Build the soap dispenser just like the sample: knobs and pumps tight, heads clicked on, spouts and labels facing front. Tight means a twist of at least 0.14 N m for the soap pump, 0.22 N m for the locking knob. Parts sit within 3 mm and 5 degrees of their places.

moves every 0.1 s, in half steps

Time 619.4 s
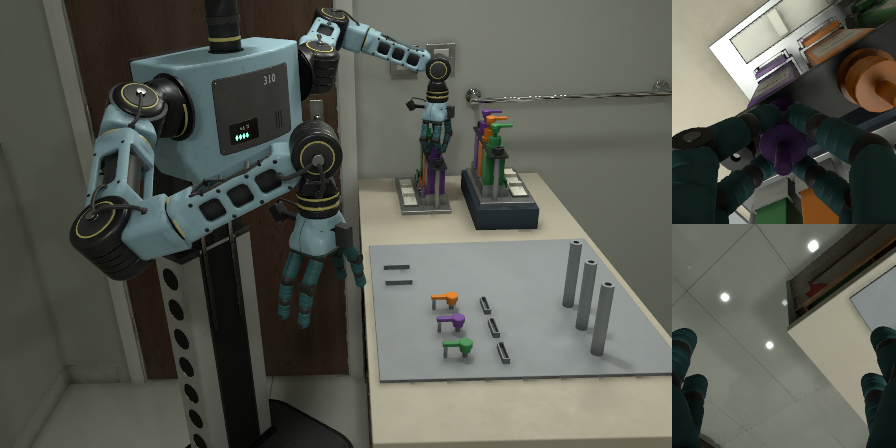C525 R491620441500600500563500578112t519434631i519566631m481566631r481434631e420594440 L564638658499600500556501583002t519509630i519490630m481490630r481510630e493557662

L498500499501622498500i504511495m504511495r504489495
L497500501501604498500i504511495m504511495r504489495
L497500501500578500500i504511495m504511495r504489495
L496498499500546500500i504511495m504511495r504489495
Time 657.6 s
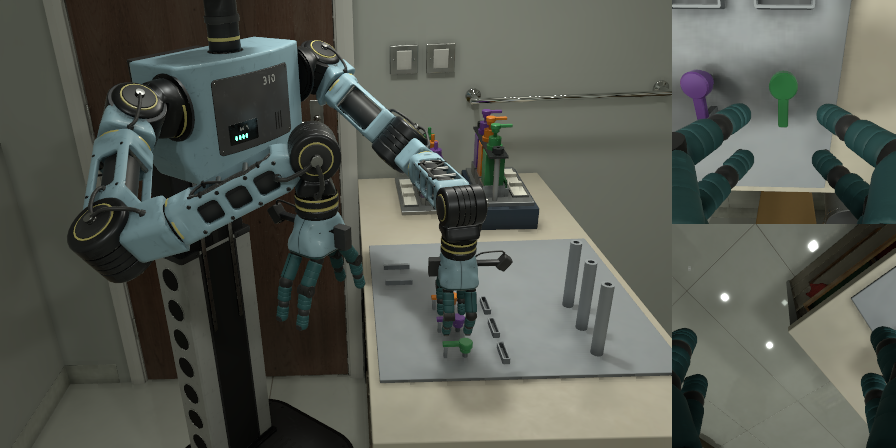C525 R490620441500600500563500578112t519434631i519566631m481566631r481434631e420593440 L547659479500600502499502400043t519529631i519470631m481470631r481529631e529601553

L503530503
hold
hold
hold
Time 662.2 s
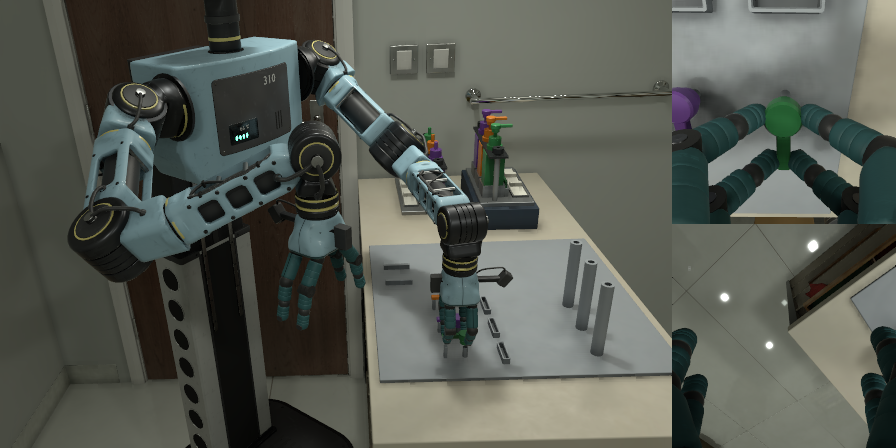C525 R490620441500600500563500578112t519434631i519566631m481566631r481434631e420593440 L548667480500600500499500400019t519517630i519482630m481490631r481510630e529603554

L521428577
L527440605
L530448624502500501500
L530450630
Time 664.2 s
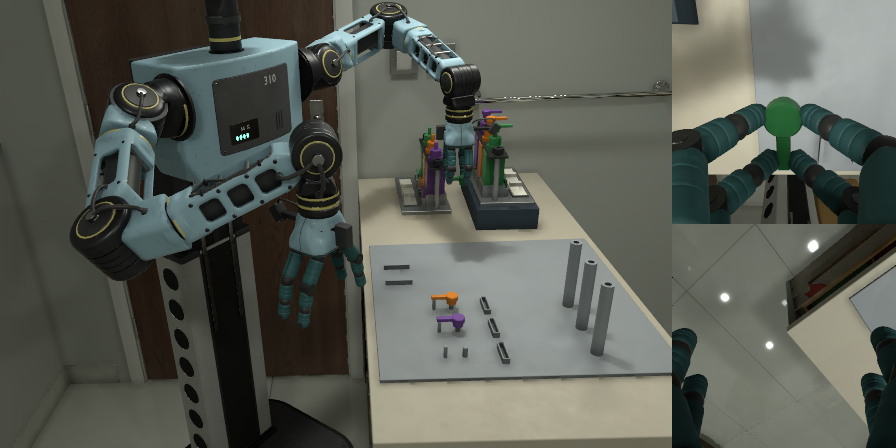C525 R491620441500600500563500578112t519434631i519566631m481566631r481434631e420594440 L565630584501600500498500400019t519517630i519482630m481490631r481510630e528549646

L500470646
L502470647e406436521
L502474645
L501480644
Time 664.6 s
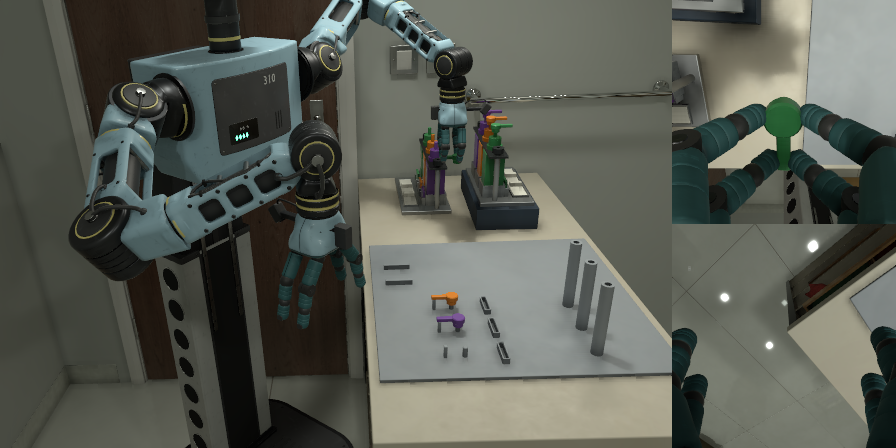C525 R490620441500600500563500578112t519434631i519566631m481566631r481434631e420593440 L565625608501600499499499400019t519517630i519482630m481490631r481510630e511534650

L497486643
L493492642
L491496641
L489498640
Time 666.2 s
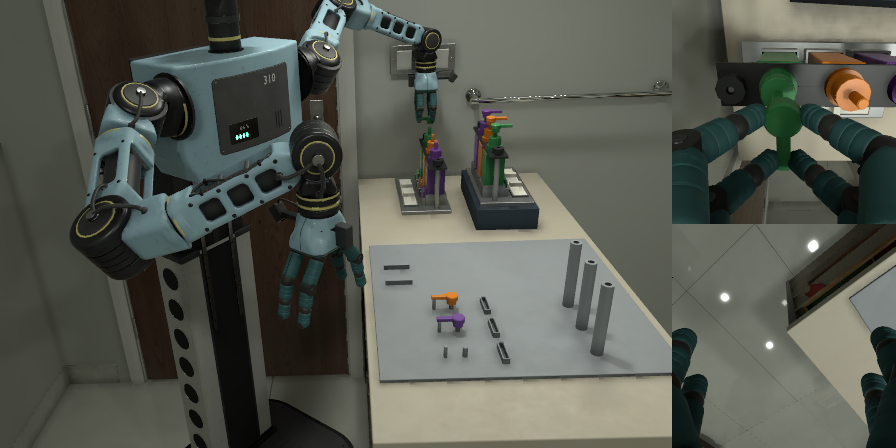C525 R491620441500600500563500578112t519434631i519566631m481566631r481434631e420593440 L561626693501600499499499400018t519517630i519482630m481490631r481510630e497545659

hold
hold
hold
hold
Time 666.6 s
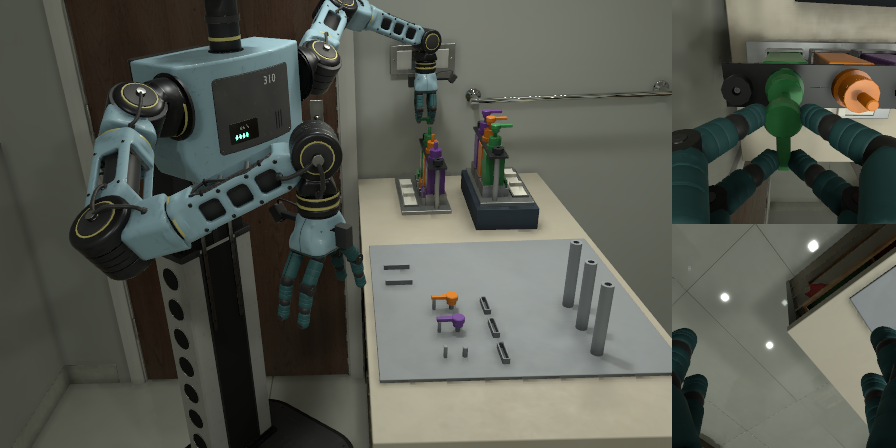C525 R491620441500600500563500578112t519434631i519566631m481566631r481434631e420593440 L561626693501600500499500400018t519517630i519482630m481490631r481510630e498545659

hold
L495498496
Lt499482492i501528486m501529481r501472482
hold
L496498499
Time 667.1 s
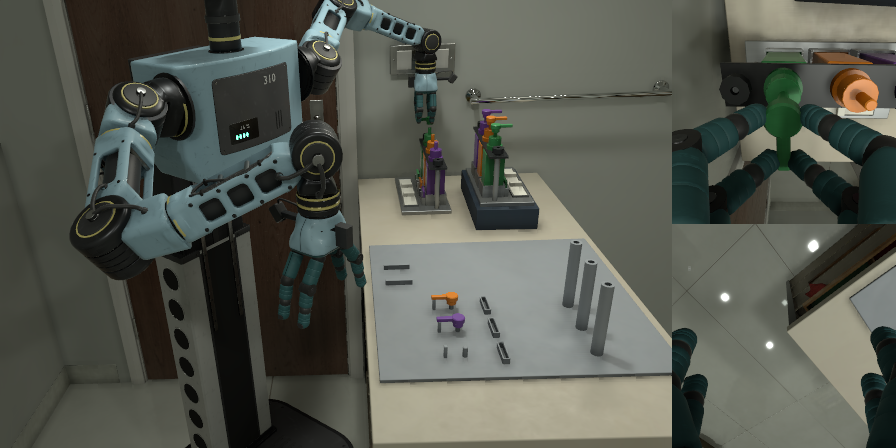C525 R491620441500600500563500578112t519434631i519566631m481566631r481434631e420593440 L561626693501600500499500400018t519517630i519482630m481490631r481510630e497545659

hold
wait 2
L496500500
L496502500500502500500
L496504500500504500500
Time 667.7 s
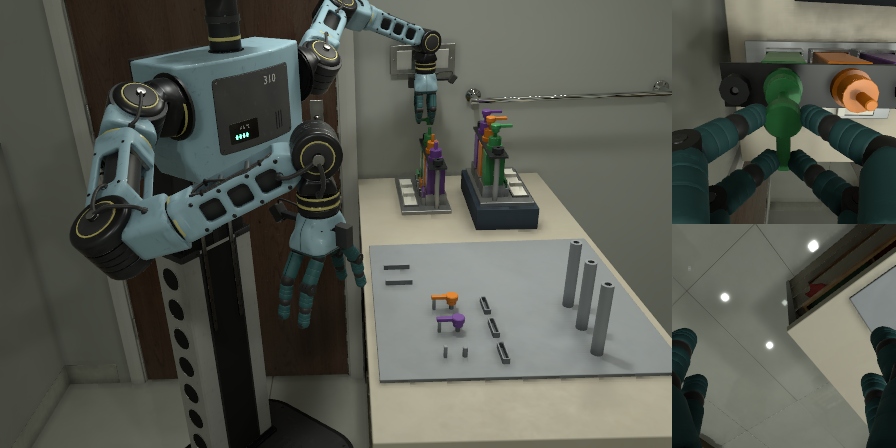C525 R491620441500600500563500578112t519434631i519566631m481566631r481434631e420593440 L561627693501600500498500400018t519517630i519482630m481490631r481510630e497545659

L497506501
L497506501
L496506500
L496504499
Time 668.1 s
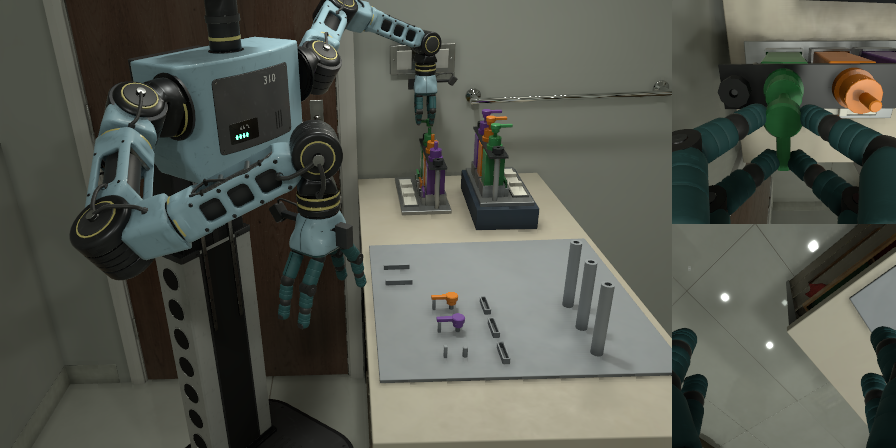C525 R491620441500600500563500578112t519434631i519566631m481566631r481434631e420593440 L561628693500600500497500400018t519517630i519482630m481490631r481510630e498546659

L496504499
L496504499
L496506499
hold
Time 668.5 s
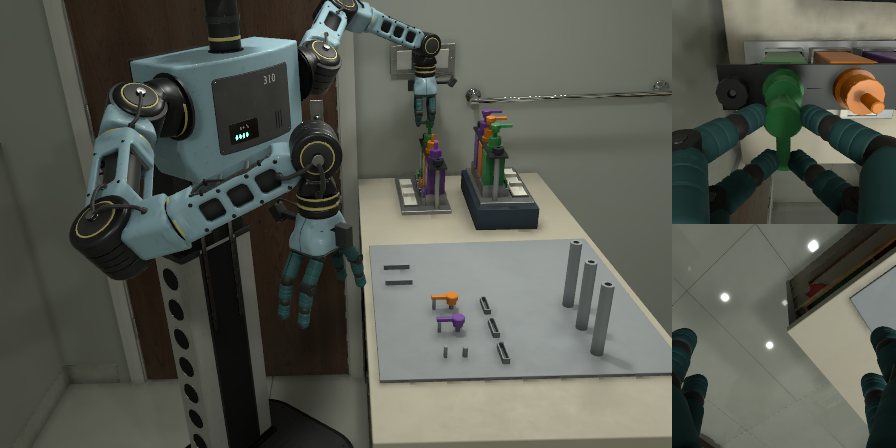C525 R491620441500600500563500578112t519434631i519566631m481566631r481434631e420593440 L561629693500600500497500400018t519517630i519482630m481490631r481510630e498546659

L496504500
L496504500
L496506500
L496498500
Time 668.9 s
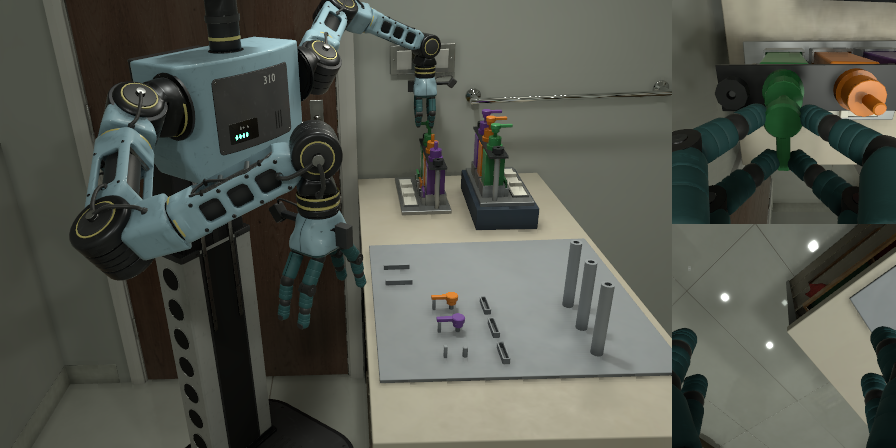C525 R491620441500600500563500578112t519434631i519566631m481566631r481434631e420593440 L561629693501600500497500400018t519517630i519482630m481490631r481510630e498546659

hold
hold
L498498499
hold
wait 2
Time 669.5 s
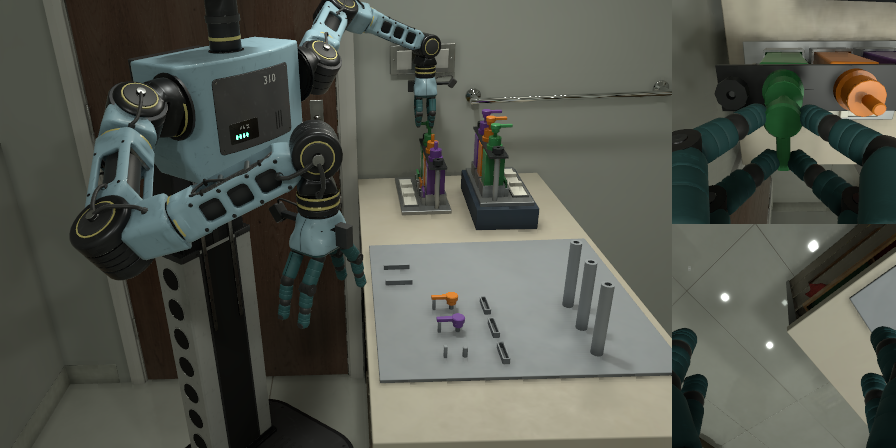C525 R491620441500600500563500578112t519434631i519566631m481566631r481434631e420593440 L561629693500600500497500400018t519517630i519482630m481490631r481510630e498546659

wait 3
L498500499
L496502499
L496504499
L496506500
hold
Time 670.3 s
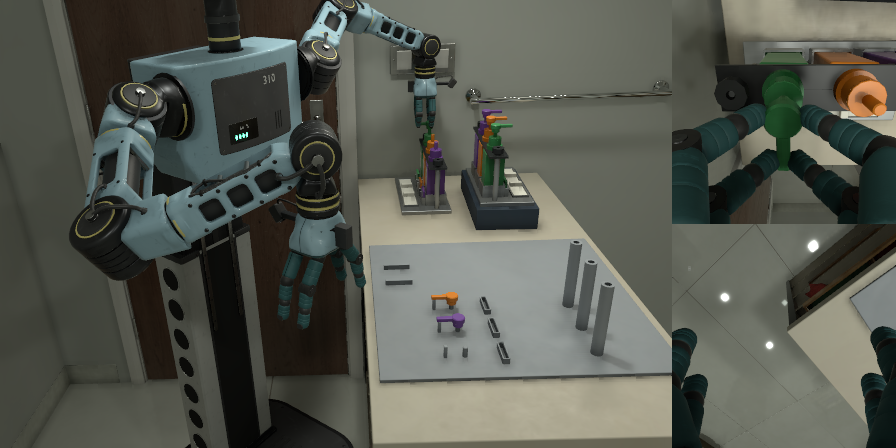C525 R491620441500600500563500578112t519434631i519566631m481566631r481434631e420593440 L561630693501600500497500400018t519516630i519482630m481490631r481510630e498546659

L496508500
hold
L496508499m500530481r500472483
L498508499
L497510501
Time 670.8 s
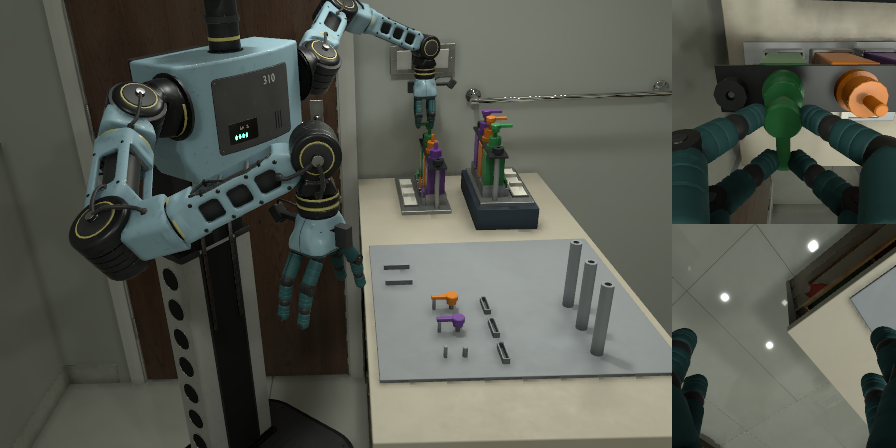C525 R491620441500600500563500578112t519434631i519566631m481566631r481434631e420593440 L561630693501600500497500400018t519516630i519482630m481490631r481510630e498546659

L497512501
hold
hold
L496508499
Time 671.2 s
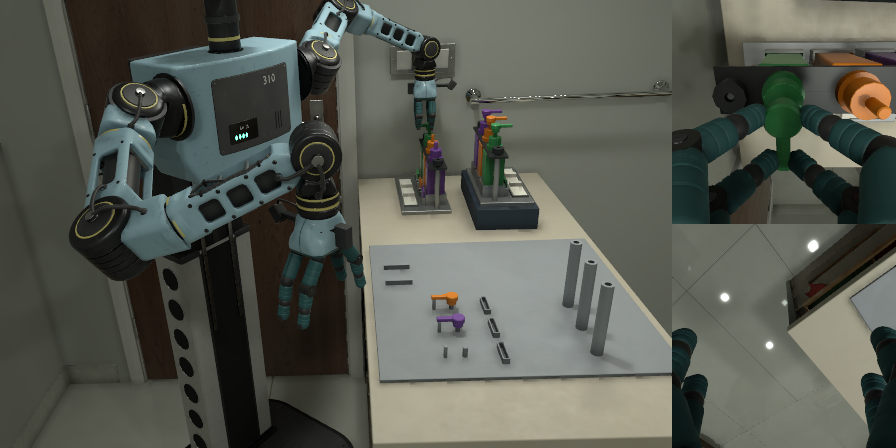C525 R491620441500600500563500578112t519434631i519566631m481566631r481434631e420593440 L561631693501600500497500400018t519516630i519482630m481490631r481510630e498547659

hold
L497510501
L497510501
hold
hold
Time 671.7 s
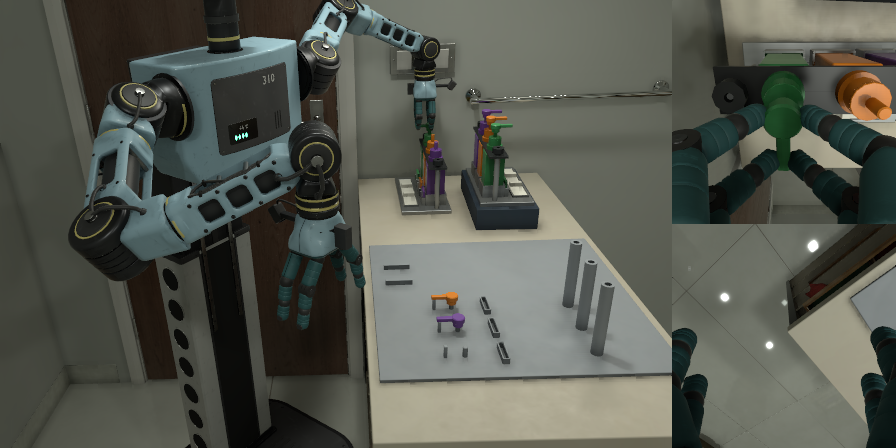C525 R490620441500600500563500578112t519434631i519566631m481566631r481434631e420593440 L561631693501600500497500400018t519516630i519482630m481490631r481510630e498547659

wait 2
L498506499
L498504499
hold
L498502499
L498500499
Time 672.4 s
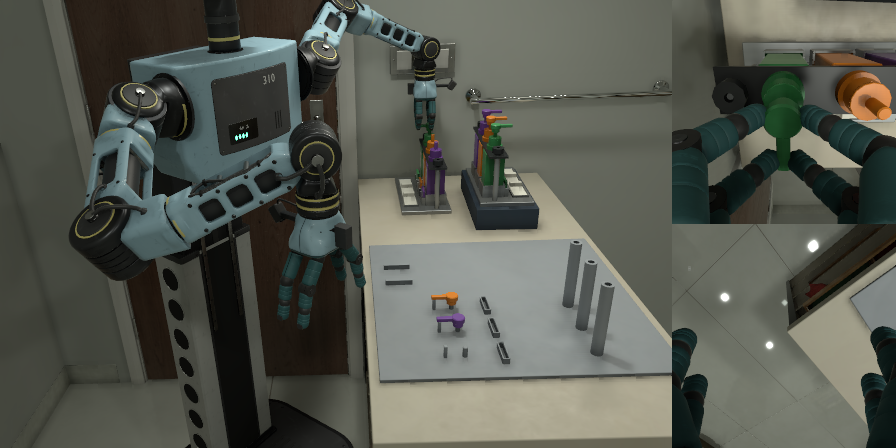C525 R491620441500600500563500578112t519434631i519566631m481566631r481434631e420593440 L561631693501600500497500400018t519516630i519482630m481490631r481510630e498547659

L498498499
Lt500483493i500528487m500530480
L496498500
hold
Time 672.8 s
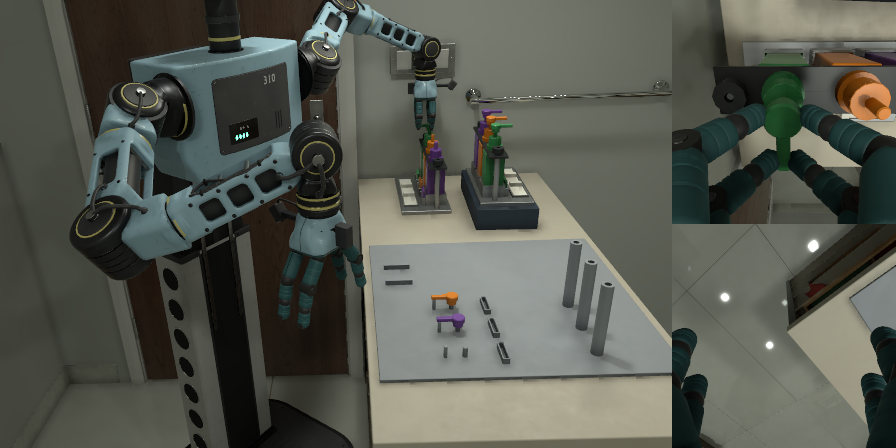C525 R491620441500600500563500578112t519434631i519566631m481566631r481434631e420593440 L561631693501600500497500400018t519516630i519482630m481490631r481510630e498547659

hold
L496498499
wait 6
L496498500
hold
hold
L496498499
hold
L496496499
hold
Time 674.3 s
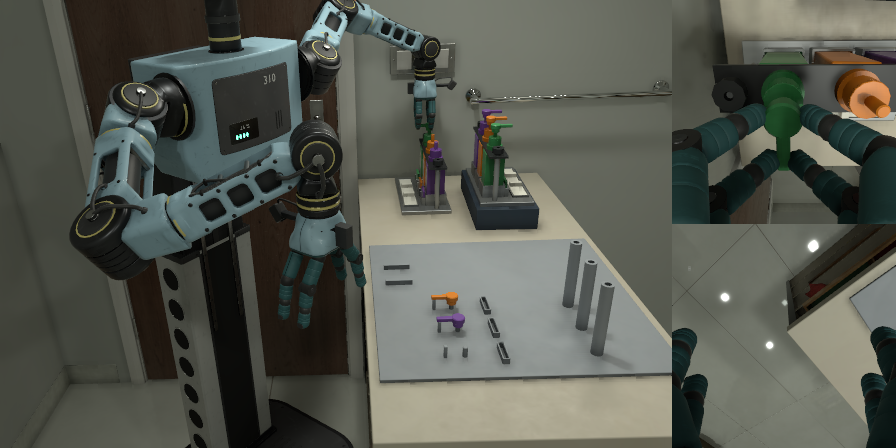C525 R491620441500600500563500578112t519434631i519566631m481566631r481434631e420593440 L561631693501600500497500400018t519516630i519482630m481490631r481510630e498547659

hold
hold
L496496499
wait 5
Lt500491497i500515495m500517492r500485493
Lt500501500i500500499m500501500r500501500
Lt500502500i500498500m500498500r500502500
Lt500504500i500496500m500496500r500504500
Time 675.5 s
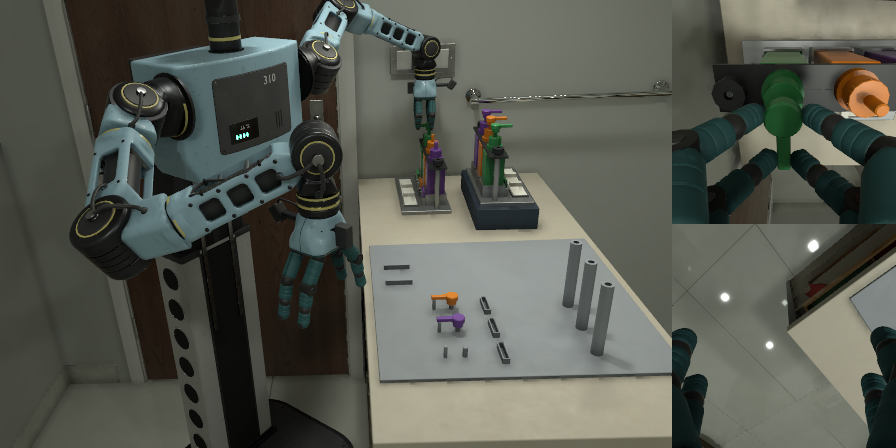C525 R491620441500600500563500578112t519434631i519566631m481566631r481434631e420593440 L561631693500600500497500400023t519519630i519480631m481489631r481512631e498546659

Lt500510500i500490500m500483499r500515500
Lt500513501i500487500m500480499r500518500
Lt500508501i500490500m500485500r500514500
Lt500502500i500498500m500494500r500507500
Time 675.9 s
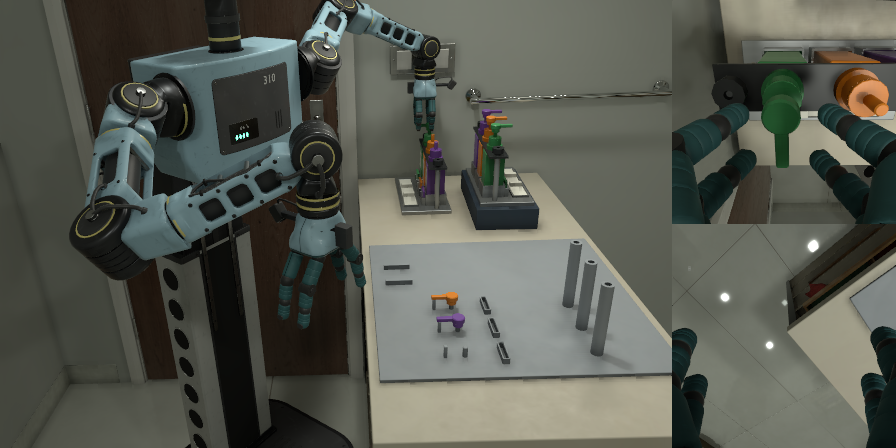C525 R491620441500600500563500578112t519434631i519566631m481566631r481434631e420593440 L561630693500600500497500400046t519530631i519468631m481471631r481528631e498546659

Lt500499500
hold
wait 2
L496484500
L496470499
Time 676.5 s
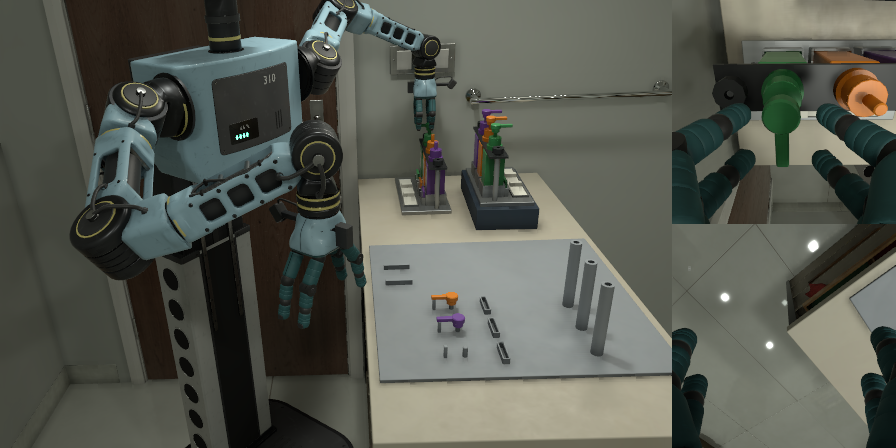C525 R491620441500600500563500578112t519434631i519566631m481566631r481434631e420593440 L561629693500600500497500400042t519529631i519470631m481471631r481529631e498546659

L497456490
L499450476
L501462444
L505480412
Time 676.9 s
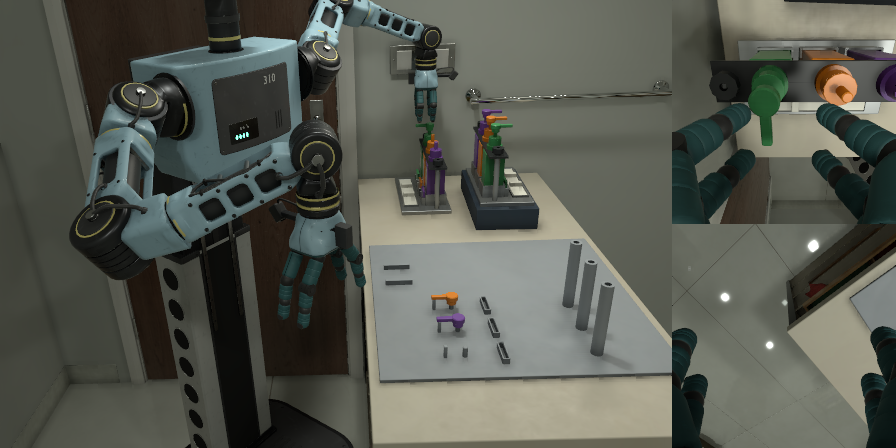C525 R491620441500600500563500578112t519434631i519566631m481566631r481434631e420593440 L561623687501600500497500400042t519529631i519470631m481471631r481529631e495542658

L505494386
L503498372
L502500365
L500502364
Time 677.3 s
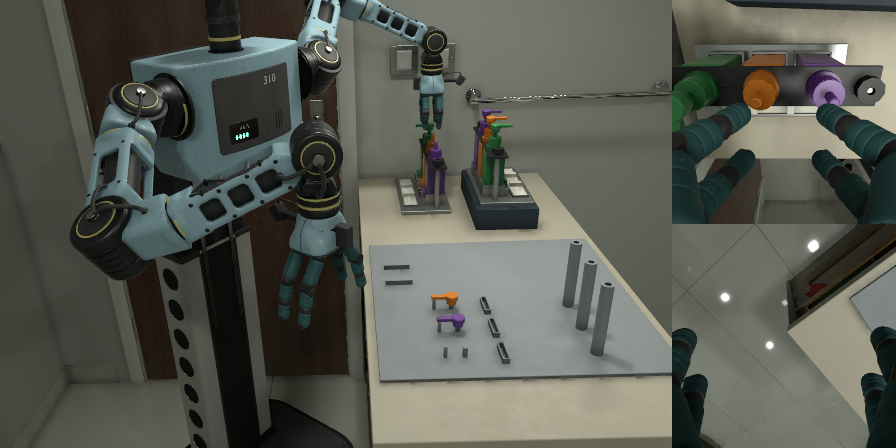C525 R491620441500600500563500578112t519434631i519566631m481566631r481434631e420593440 L562622669501600501497501400042t519529631i519470631m481471631r481529631e493536655

L502504365
L505504369498498499500
L508504367
L508504366
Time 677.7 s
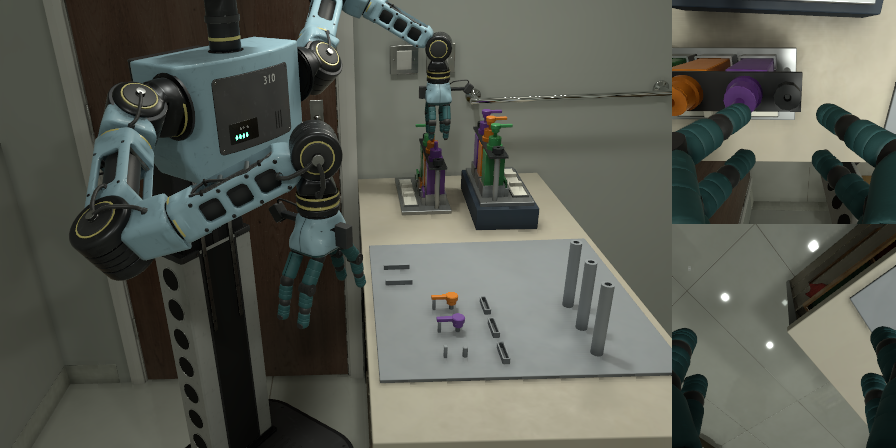C525 R491620441500600500563500578112t519434631i519566631m481566631r481434631e420593440 L563623647501600501498501400042t519529631i519470631m481471631r481529631e496532653

L506504365
L506506365
L505508369
L502512370
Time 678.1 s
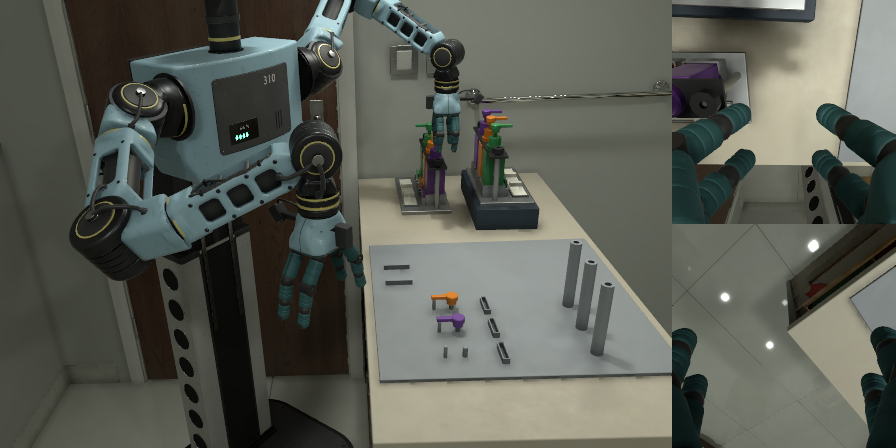C525 R491620441500600500563500578112t519434631i519566631m481566631r481434631e420593440 L565624624501600501498501400042t519529631i519470631m481471631r481529631e504531651

L500518371
L498524370
L498530370
L498534370
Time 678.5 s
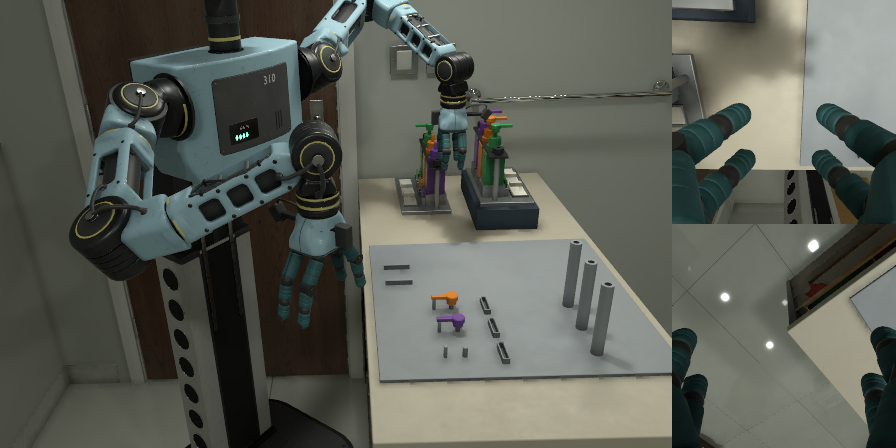C525 R491620441500600500563500578112t519434631i519566631m481566631r481434631e420593440 L565629600500600501498501400042t519529631i519470631m481471631r481529631e516536648

L499536373
L498534370
L497532372
L498530374e563746456
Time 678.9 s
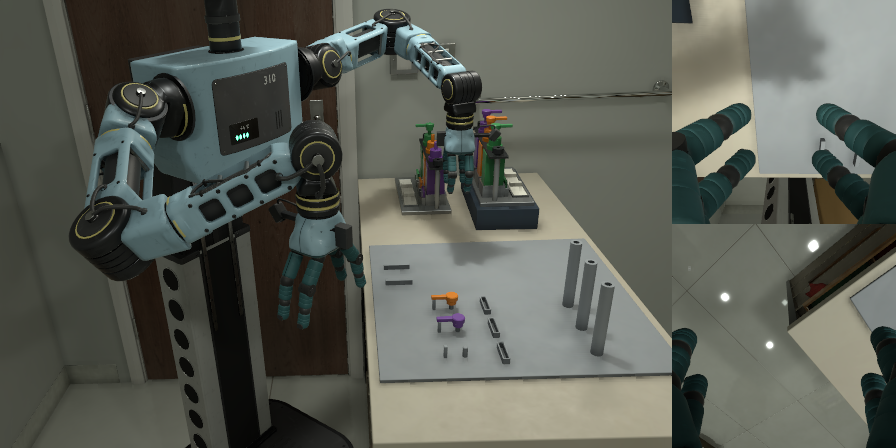C525 R491620441500600500563500578112t519434631i519566631m481566631r481434631e420593440 L565634578500600501497501400042t519529631i519470631m481471631r481529631e532557645

L498530376496496499500e546746423
L494532375
L485534369
L477536368501502498500
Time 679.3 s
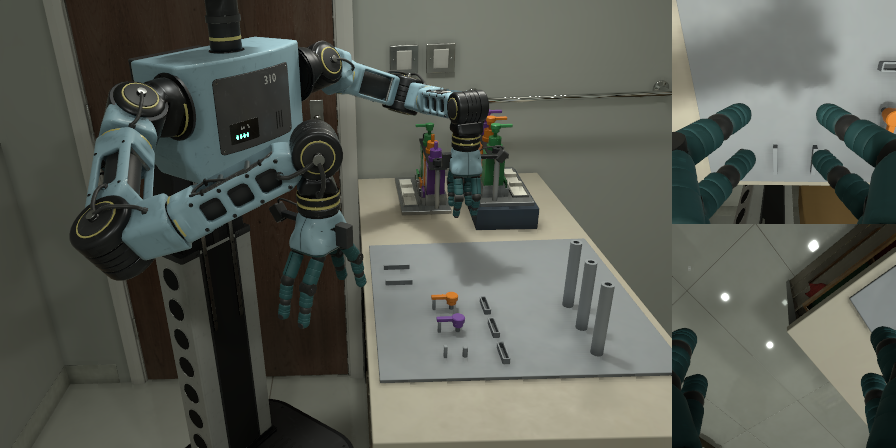C525 R491620441500600500563500578112t519434631i519566631m481566631r481434631e420593440 L564640557500600500499500400042t519529631i519470631m481471631r481529631e538594631

L467536371
L458536378
L447536384
L443534389e489554392
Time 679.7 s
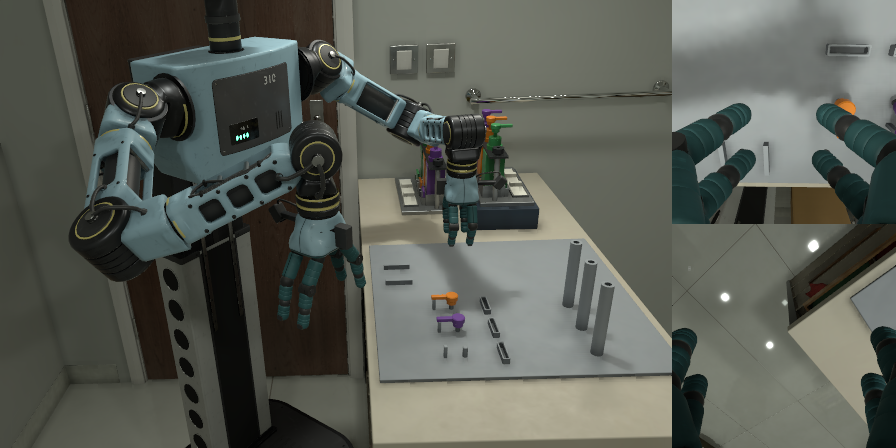C525 R491620441500600500563500578112t519434631i519566631m481566631r481434631e420593440 L559646539500600500499500400042t519529631i519470631m481471631r481529631e541606611

L441538395e473558395
L445544405e463556404
L457556429
L470564456
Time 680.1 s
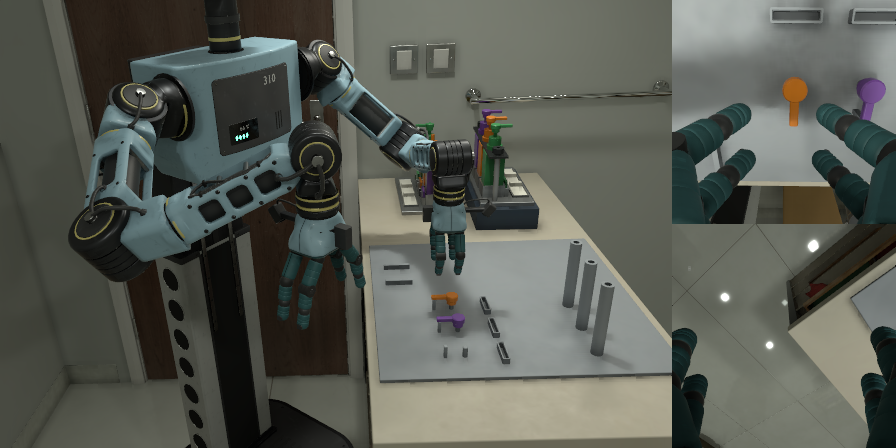C525 R490620441500600500563500578112t519434631i519566631m481566631r481434631e420593440 L549654521500600501499501400042t519529631i519470631m481471631r481529631e536615595

L484562481
L492552493
L496534500
hold
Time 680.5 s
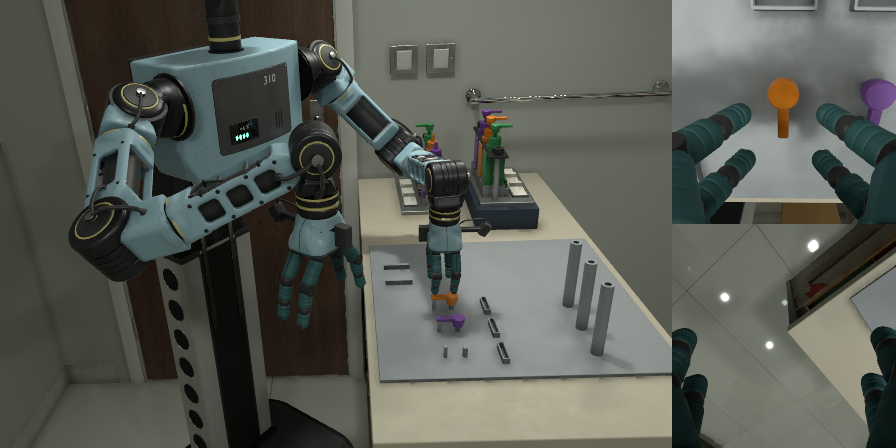C525 R490620441500600500563500578112t519434631i519566631m481566631r481434631e420593440 L548662519500600500498500400042t519529631i519470631m481471631r481529631e533618593

hold
hold
L499500502
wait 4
L501498503
hold
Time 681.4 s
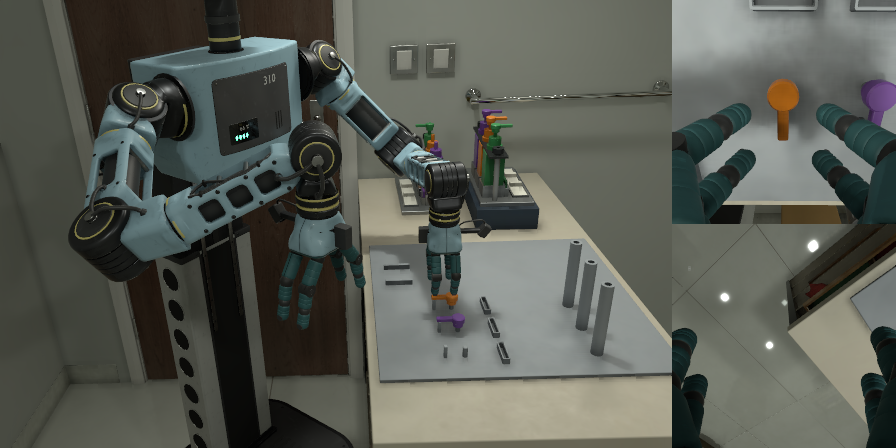C525 R490620441500600500563500578112t519434631i519566631m481566631r481434631e420593440 L548663519501600500498500400042t519529631i519470631m481471631r481529631e533618594

hold
L501500503
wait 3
L499506504t500498500i500503500m500503500r500497500
L499512504t500492499i500512498m500512498r500488498
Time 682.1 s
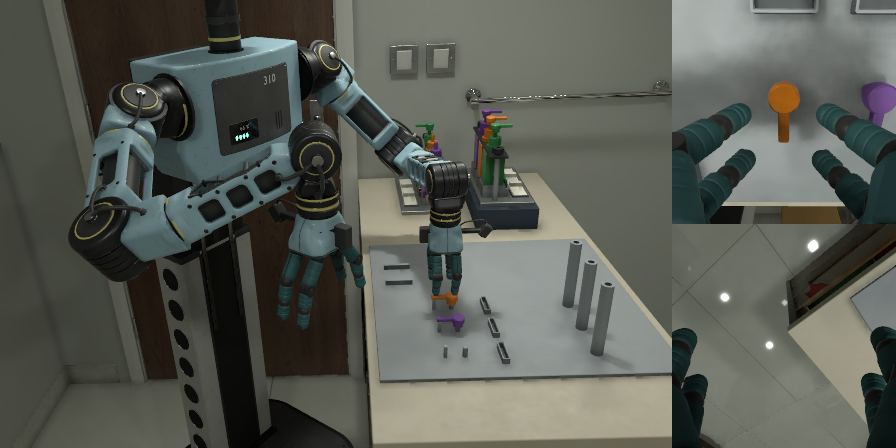C525 R490620441500600500563500578112t519434631i519566631m481566631r481434631e420593440 L548663520501600500498500400042t519529631i519471631m481472631r481529631e533618594

L499520502t500497499i500505499m500505499r500495499
L500526500t500501500i500499500m500499500r500501500
L499528502t500503501i500496501m500495501r500505501
L499528504
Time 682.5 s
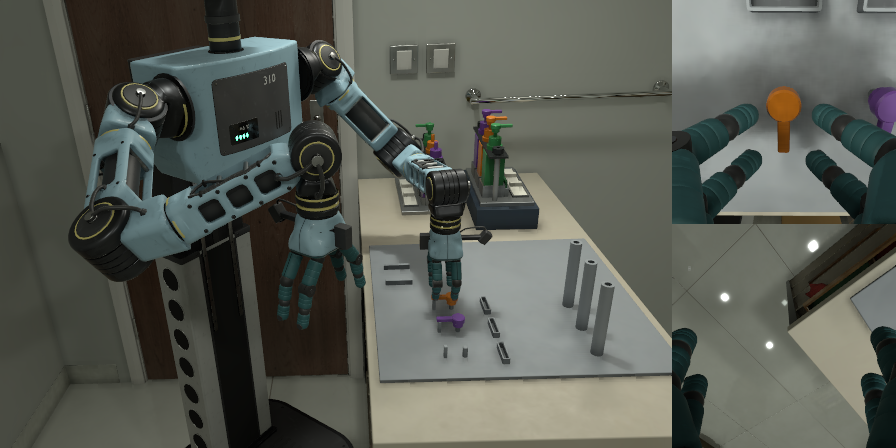C525 R490620441500600500563500578112t519434631i519566631m481566631r481434631e420593440 L548667520500600500498500400036t519527631i519475630m481475630r481525630e532619594

L500524504
L499518502
L499512502
hold
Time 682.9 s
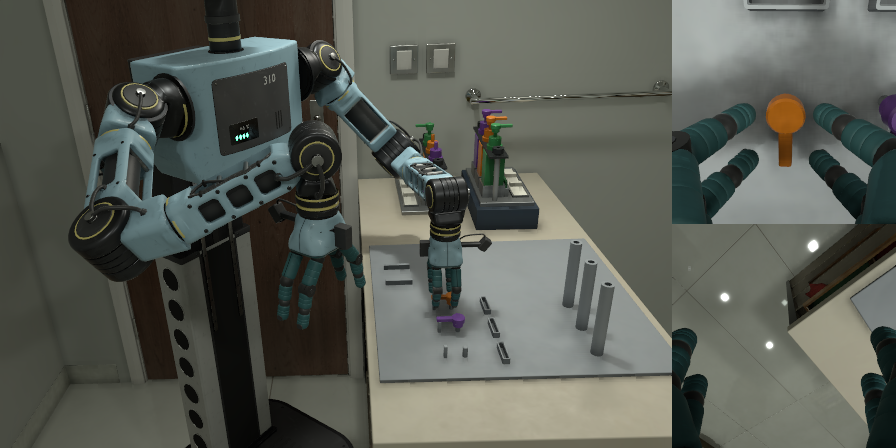C525 R490620441500600500563500578112t519434631i519566631m481566631r481434631e420593440 L548671520500600500498500400037t519527631i519473631m481473631r481527631e531620594

hold
hold
hold
Lt500495500i500505500m500505500r500495500
hold
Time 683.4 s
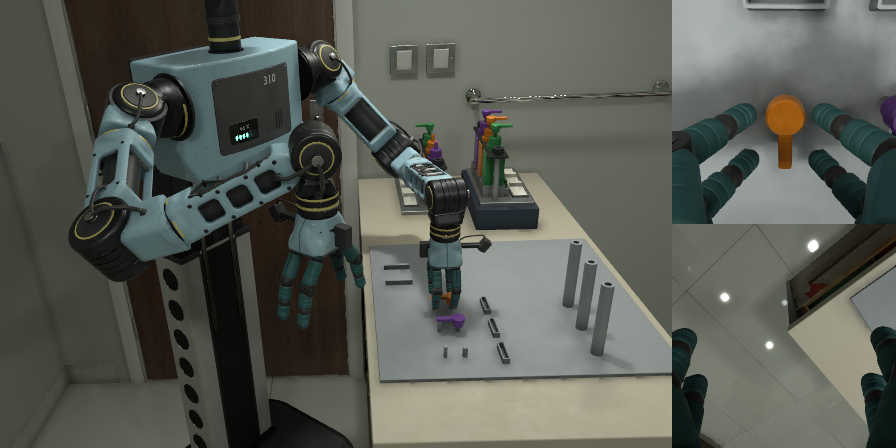C525 R490620441500600500563500578112t519434631i519566631m481566631r481434631e420593440 L548671520501600500498500400033t519525631i519475631m481475631r481525631e531620594

Lt500495500
Lt500495500i500505500m500505500r500495500
Lt500495500i500505500m500504500r500495500
Lt500495500m500505500
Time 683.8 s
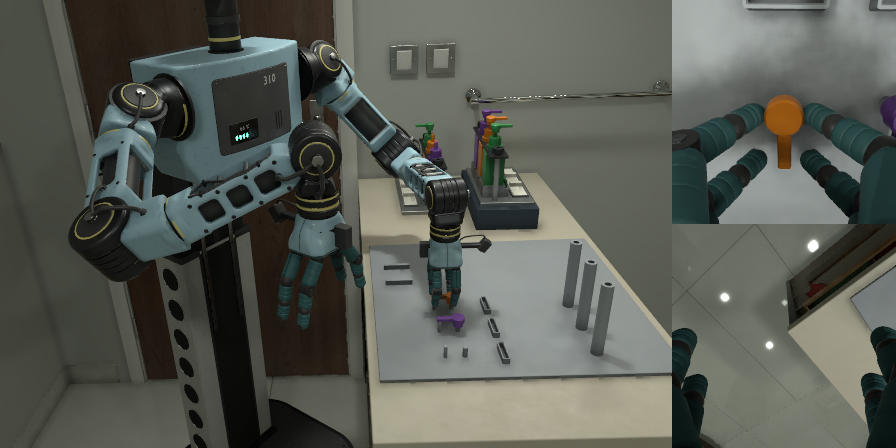C525 R490620441500600500563500578112t519434631i519566631m481566631r481434631e420593440 L548671520501600500498500400024t519520631i519480631m481480631r481520631e531620594

Lt499500500i500499500m500504500r500495500
Lm500504500r500495500
Lm500504500
Lm500504500r500495500
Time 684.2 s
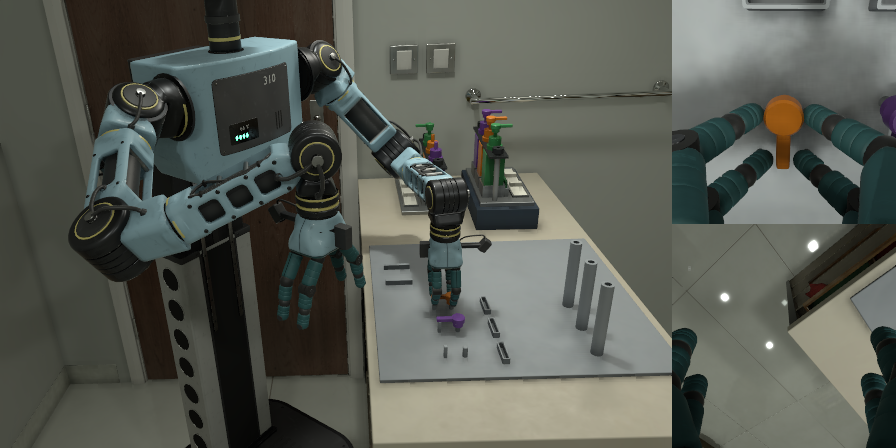C525 R490620441500600500563500578112t519434631i519566631m481566631r481434631e420593440 L548671520501600500498500400025t518520631i519479631m481485631r481514631e531620594

Lm500504500r500495500
Lm500504500
Lm500505500r500495500
Lt500495498i500506498m500505498r500495498
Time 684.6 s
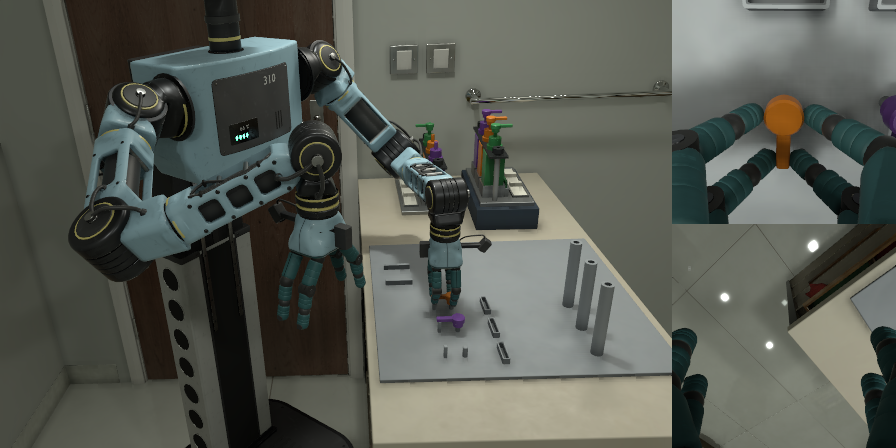C525 R490620441500600500563500578112t519434631i519566631m481566631r481434631e420593440 L548671520501600500498500400025t518520631i519479631m481488631r481511631e531620594

L499498502t501487495i500518494m500516492r500483492
L499490502t501480491i500528487m500526484r500473484
L499480504t500479491i500530485m500529482r500471481
L499464504
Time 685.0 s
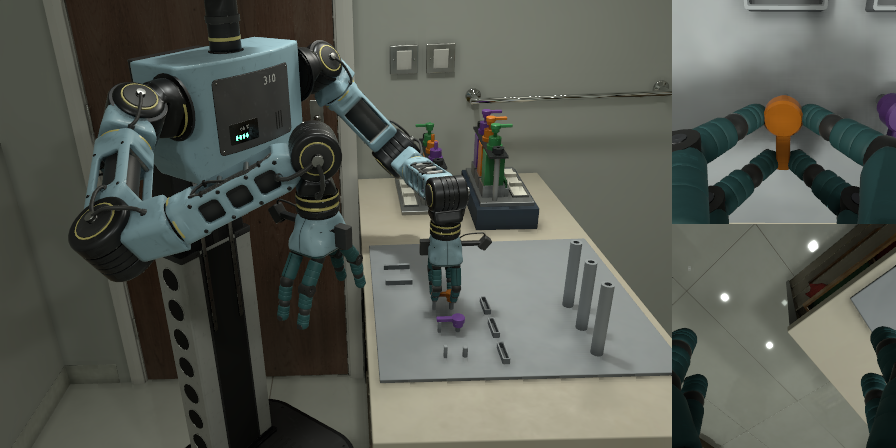C525 R490620441500600500563500578112t519434631i519566631m481566631r481434631e420593440 L548670520501600500498500400020t519517630i519481630m481490630r481509630e531620594

L500450504t500481492
L506438511t500481492r500472482
L515432521
L527430541e525474525
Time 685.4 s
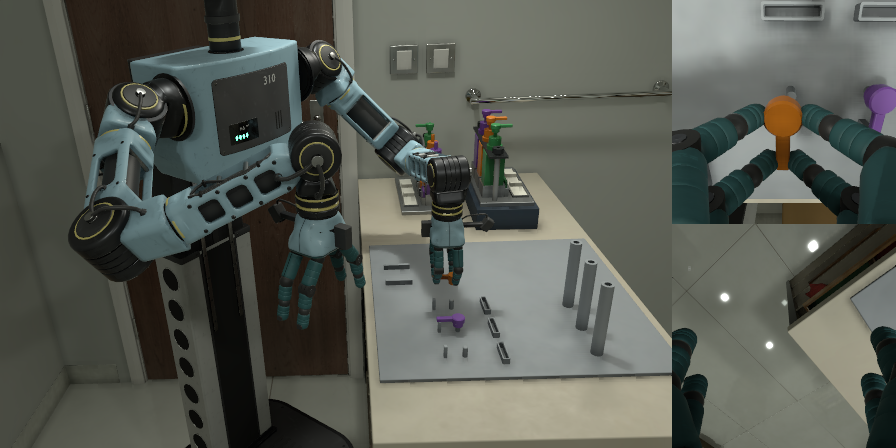C525 R490620441500600500563500578112t519434631i519566631m481566631r481434631e420593440 L549661521501600500498500400019t519517630i519481630m481490630r481509630e533618595

L540426557e528470539
L547424570e528466550
L550422580e526464553
L548424590
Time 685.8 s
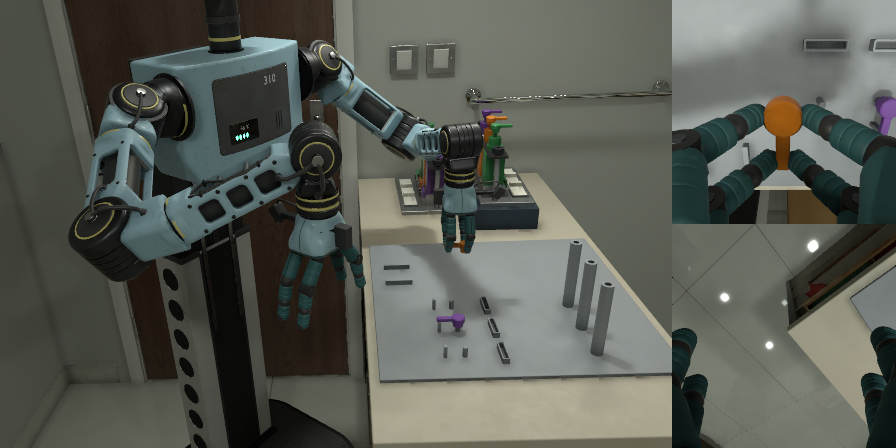C525 R490620441500600500563500578112t519434631i519566631m481566631r481434631e420593440 L557648532501600499498499400019t519517630i519481630m481490630r481509630e537613603

L544430599502498501500
L534436610
L526444618e504434605
L517454625e496418619
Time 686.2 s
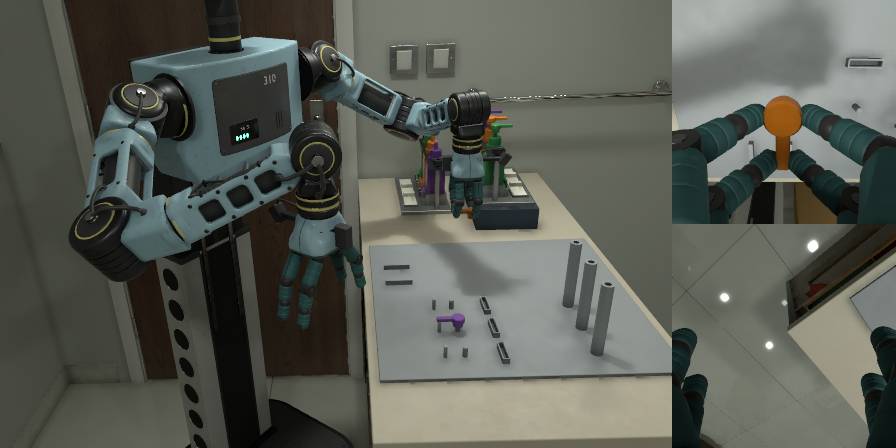C525 R491620441500600500563500578112t519434631i519566631m481566631r481434631e420593440 L563637549501600499499499400019t519517630i519481630m481490630r481509630e539605618

L510462627
L502472624e469408617
L499478616e455418603
L498480613e440464581
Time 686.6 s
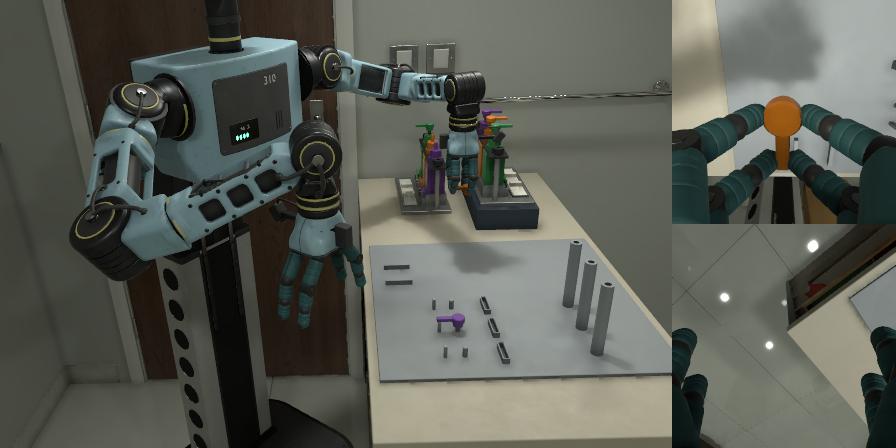C525 R491620441500600500563500578112t519434631i519566631m481566631r481434631e420594440 L565632572501600499499499400019t519517630i519481630m481490630r481509630e534590639

L499478616e424514560
L499478627e415536552
L501476634e414522550
L498478635e418502549
